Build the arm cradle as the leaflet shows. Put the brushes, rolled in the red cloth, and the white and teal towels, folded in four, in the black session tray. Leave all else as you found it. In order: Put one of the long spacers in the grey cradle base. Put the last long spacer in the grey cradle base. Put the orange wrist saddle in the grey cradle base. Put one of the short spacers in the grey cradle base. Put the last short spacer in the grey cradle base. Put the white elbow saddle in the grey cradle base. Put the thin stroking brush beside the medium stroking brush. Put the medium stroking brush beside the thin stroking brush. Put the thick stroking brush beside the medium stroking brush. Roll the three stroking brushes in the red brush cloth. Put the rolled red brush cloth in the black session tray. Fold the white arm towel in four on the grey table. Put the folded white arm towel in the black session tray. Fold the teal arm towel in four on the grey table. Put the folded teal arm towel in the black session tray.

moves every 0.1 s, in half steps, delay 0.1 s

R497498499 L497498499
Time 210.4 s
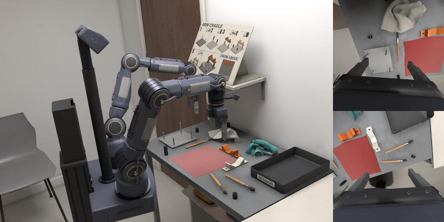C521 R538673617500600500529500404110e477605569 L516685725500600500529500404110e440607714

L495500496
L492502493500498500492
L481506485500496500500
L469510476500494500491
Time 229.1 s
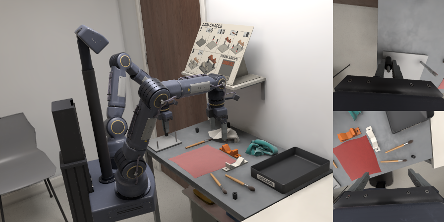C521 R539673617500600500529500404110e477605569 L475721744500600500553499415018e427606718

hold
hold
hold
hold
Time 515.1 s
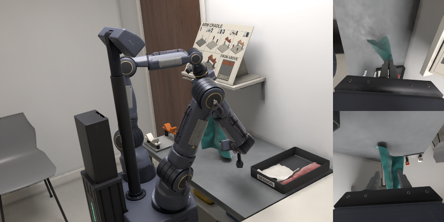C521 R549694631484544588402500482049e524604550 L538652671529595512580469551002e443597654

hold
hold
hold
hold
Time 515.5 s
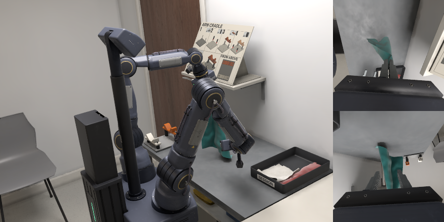C521 R549694631484544588402500482049e524604550 L538652671529595512580469551002e443597654

hold
hold
hold
hold
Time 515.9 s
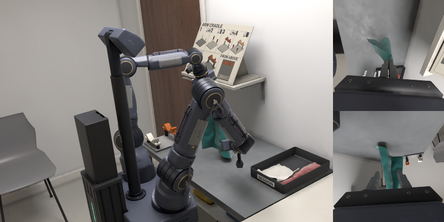C521 R549694631484544588402500482049e524604550 L538652671529595512580469551002e443597654

hold
hold
hold
hold
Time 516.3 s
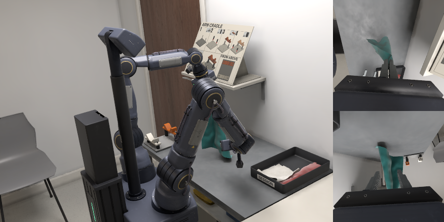C521 R549694631484544588402500482049e524604550 L538652671529595512580469551002e443597654

hold
hold
hold
hold
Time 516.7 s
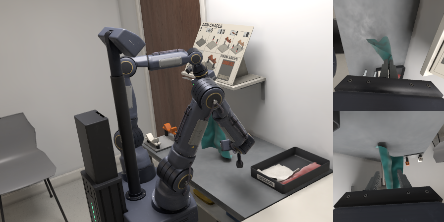C521 R549694631484544588402500482049e524604550 L538652671529595512580469551002e443597654

hold
hold
hold
hold
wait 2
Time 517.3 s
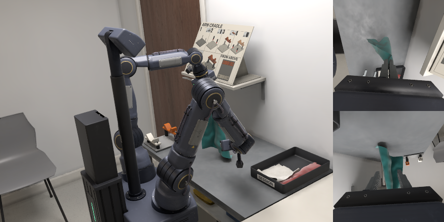C521 R549694631484544588402500482049e524604550 L538652671529595512580469551002e443597654

hold
hold
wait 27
R496500502 L497498499500498500500
R495500503503502501500 L499498498500496500500
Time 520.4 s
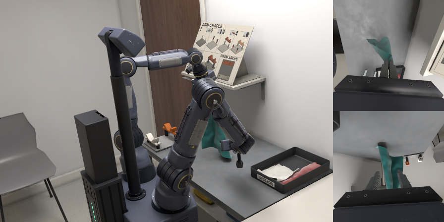C521 R549694631484544588402500482049e525604550 L538652671529595512580469551002e443597654

R491502505 L501498497500496500500
R489504506504502500500 L503498496500492500500
R488504507504504500500 L503498496500490500500
R486504508504504500500 L503498496500490500500
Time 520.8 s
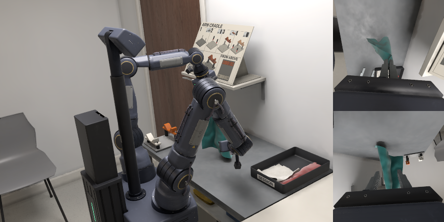C521 R548695633486541590401500485049e526605551 L539651670528595514577469556002e445597652

R482506509506502499500 L502498495500490500500
R485508510507504501500 L504498495500490500500
R484510513505504502500 L504498495500490500500
R484508513506504499500 L503498496502490499500
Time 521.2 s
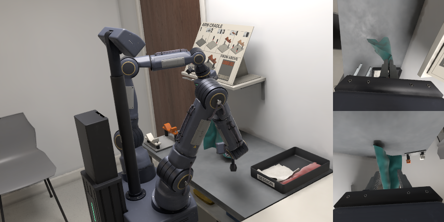C521 R545697635488537592401500487049e528605553 L540651669527595516573469561002e446597651

R486506512506504499503 L502498495502488499500
R485506510507504501500 L502496495500488500500
R485506510507504501500 L503496496500488500500
R485506510505504502500 L503498496500490500500
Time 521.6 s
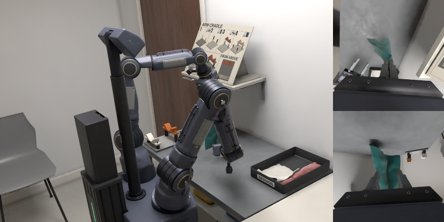C521 R541699638491532594400501490052e532608557 L541651668525595519567469568002e449597649

R486506512505504502495 L503496494500490500500
R483508511506502499500 L503496494499488498500
R483508511506502499500 L503496496500488500500
R485506510507504501506 L503498496500490500500
